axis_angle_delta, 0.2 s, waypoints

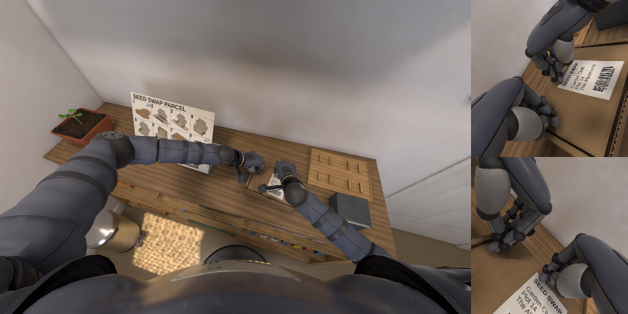R 470 -182 898, 29 -4 -96, 96 -2 29, 0, tips 14 57 118, 21 45 123, 4 48 124, -12 51 122, -27 53 110. L 475 -93 899, -2 -18 -98, -41 90 -16, 0, tips 13 -57 118, 21 -44 122, 4 -51 125, -13 -51 121, -28 -53 109. Base. Head 0 56. Camera 119 2 1548, 56 0 -83, 0 -100 0

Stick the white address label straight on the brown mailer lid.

right position: -0.6 -1.6 -0.6; rotation: -0.49 0.80 -0.35 0.5; thumb: 0.6 2.1 -1.5; index: -0.2 -1.7 -0.9; middle: 0.1 -0.9 -0.5; ring: 0.0 0.1 0.0; little: 0.0 0.1 0.0
left position: -0.1 0.1 -0.8; rotation: 0.57 0.81 0.09 0.9; thumb: 0.7 -2.2 -1.6; index: -0.1 1.4 -0.8; middle: 0.1 1.2 -0.6; ring: 0.0 0.0 0.0; little: 0.0 0.0 0.0
base: 0.0 0.0 0.0
